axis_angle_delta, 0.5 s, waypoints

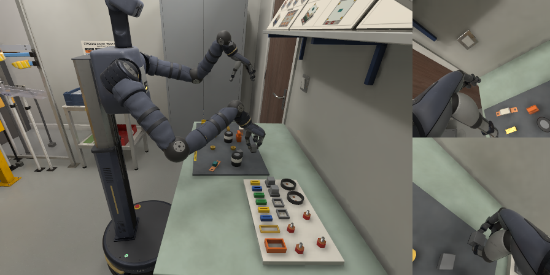R 619 -200 79, 0 0 -100, 100 -4 0, 11, tips 15 28 124, 16 63 126, 6 45 63, -10 43 56, -22 42 51. L 615 70 339, 0 0 -100, -100 0 0, 96, tips 15 12 123, 21 -106 124, 4 -106 125, -13 -107 122, -28 -104 102. Base. Camera 288 -1043 572, 11 88 -45, 99 -12 0

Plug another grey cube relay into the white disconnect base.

right position: -0.2 -12.1 1.3; rotation: 0.16 -0.07 -0.98 2.6; gripper: 0.0; thumb: 0.3 1.8 -0.6; index: 0.2 -1.7 -0.5; middle: 0.0 0.0 0.0; ring: 0.0 0.0 0.0; little: 0.0 0.0 0.1
left position: 0.0 -0.1 0.0
base: 0.0 0.0 0.0
